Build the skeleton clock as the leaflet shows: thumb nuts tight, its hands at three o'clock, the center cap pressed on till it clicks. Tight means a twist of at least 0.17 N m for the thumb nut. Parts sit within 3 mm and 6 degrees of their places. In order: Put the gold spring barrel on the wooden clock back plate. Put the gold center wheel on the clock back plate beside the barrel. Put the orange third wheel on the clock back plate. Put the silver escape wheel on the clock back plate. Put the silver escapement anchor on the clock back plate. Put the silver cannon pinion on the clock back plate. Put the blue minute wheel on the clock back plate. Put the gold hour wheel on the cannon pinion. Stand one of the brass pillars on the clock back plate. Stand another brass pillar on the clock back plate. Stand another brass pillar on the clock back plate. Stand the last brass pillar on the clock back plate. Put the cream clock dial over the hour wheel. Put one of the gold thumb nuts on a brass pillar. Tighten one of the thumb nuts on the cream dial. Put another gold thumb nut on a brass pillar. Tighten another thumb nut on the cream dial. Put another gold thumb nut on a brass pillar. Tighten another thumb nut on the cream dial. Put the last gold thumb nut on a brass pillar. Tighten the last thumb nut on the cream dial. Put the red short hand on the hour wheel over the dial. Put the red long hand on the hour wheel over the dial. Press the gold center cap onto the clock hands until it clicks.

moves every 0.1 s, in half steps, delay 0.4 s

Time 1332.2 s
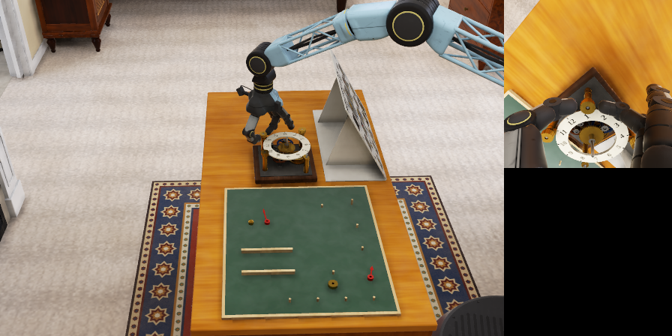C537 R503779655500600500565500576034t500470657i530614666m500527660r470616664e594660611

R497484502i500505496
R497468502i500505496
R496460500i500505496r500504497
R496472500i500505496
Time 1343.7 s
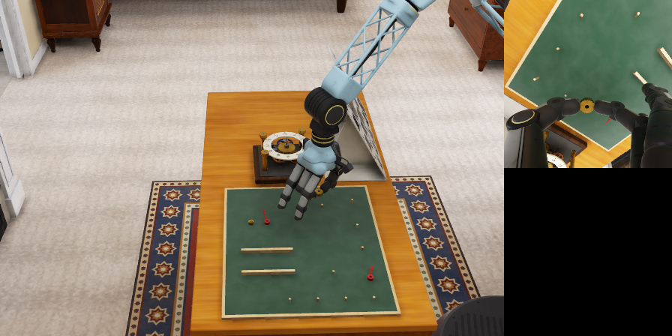C537 R539770580499600498426498433020t500476658i530601673m500519660r470606671e617623612

R490496597500486500500
R490496597500488500500
R490498597500488500500
R491502578
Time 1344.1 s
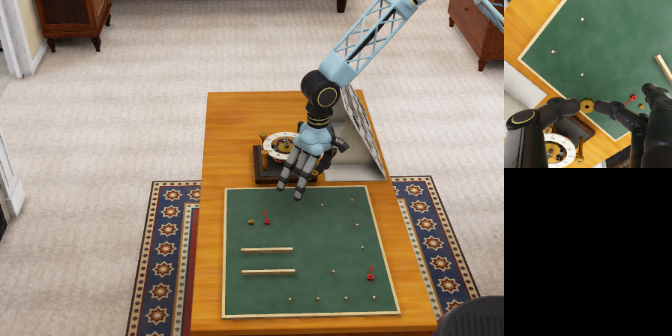C537 R538768600500600498432498426020t500476658i530601673m500519660r470606671e622627623

R495508557503494501500
R497512542503496501500
R496512535
R497512530500498500500
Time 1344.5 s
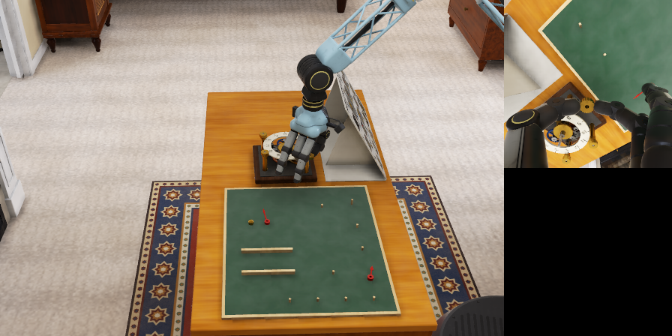C537 R536767618499600498438498421020t500476658i530601673m500519660r470606671e626630632

R499514522
R499516514e514498512
R499514514
R499512510
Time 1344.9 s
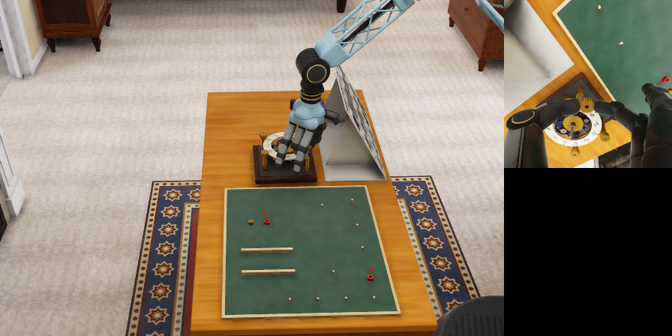C537 R536769625499600498440498420020t500476658i530601673m500519660r470606671e627633635

hold
hold
hold
hold
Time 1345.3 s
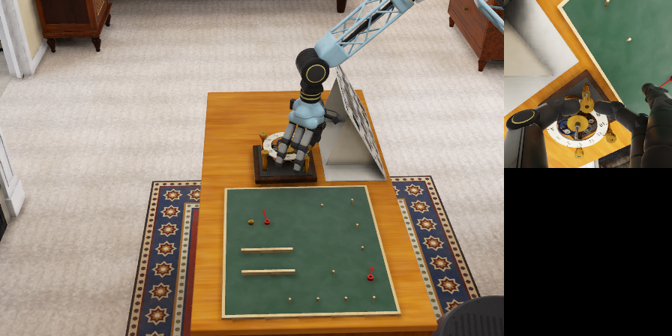C537 R536771628499600498441498420020t500476658i530601673m500519660r470606671e627635637

R496510500
R497518499
R497522499
R497518499
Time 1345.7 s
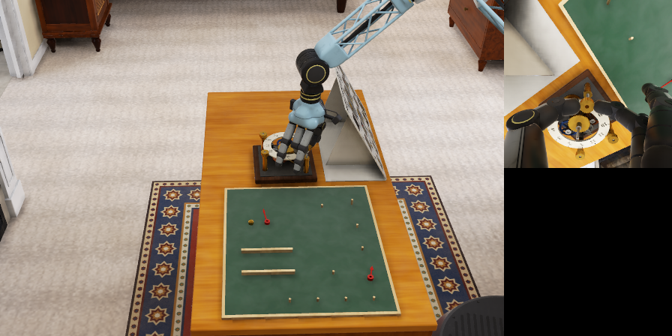C537 R536771628499600498441498420020t500476658i530601673m500519660r470606671e627635637

R497512499
hold
hold
hold
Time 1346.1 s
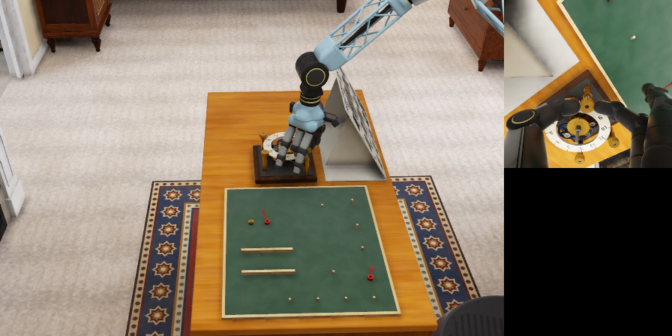C537 R536774628499600498441498420020t500476658i530601673m500519660r470606671e626636637

hold
R497504499
R497506499
R496508500
R496510500
R496510500
R498510501
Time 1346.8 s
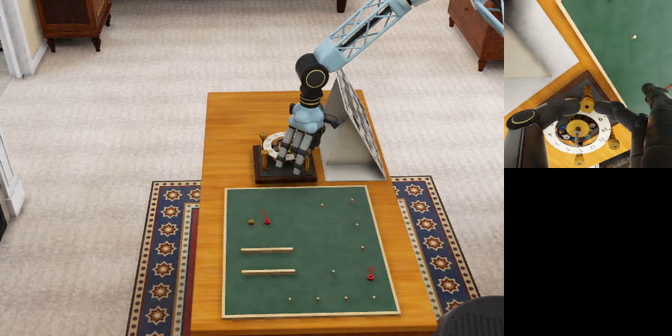C537 R536775628499600498441498420020t500476658i530601673m500519660r470606671e625636637

R498510501
R498510501
hold
R497506502
